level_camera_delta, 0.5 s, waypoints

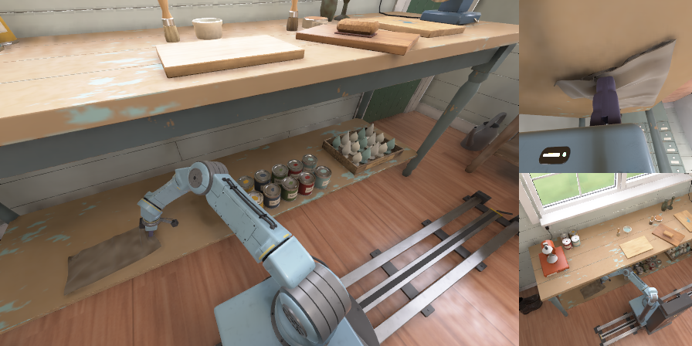R -481 794 427, -34 93 -13, 35 0 -94, 0. Base. Camera 1015, 0 70 71, 100 0 0

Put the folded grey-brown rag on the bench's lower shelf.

R498504500500500500500 B500500500
